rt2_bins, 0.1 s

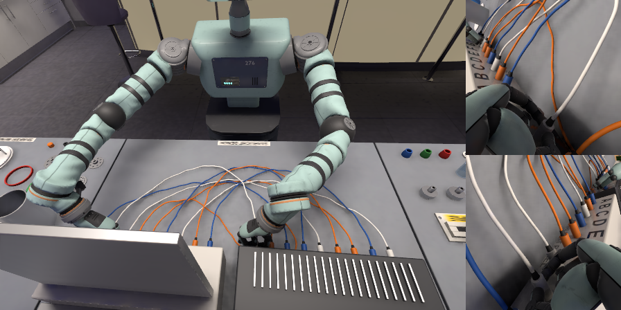R 667 -330 38, 34 -18 -92, 5 98 -18, 3, tips 15 28 90, 16 48 92, 6 38 52. L 654 67 36, 30 19 -93, 0 98 20, 1, tips 14 -29 90, 16 -48 91, 5 -38 53. Base. Camera 857 59 634, -65 -10 -75, -8 99 -6

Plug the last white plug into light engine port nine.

0 127 128 127 128 128 128 255 128 128 128 128 128 128 128 128 128 128 128 128 128 128 128 255 128 128 128 128 128 128 128 128 128 128 128 128
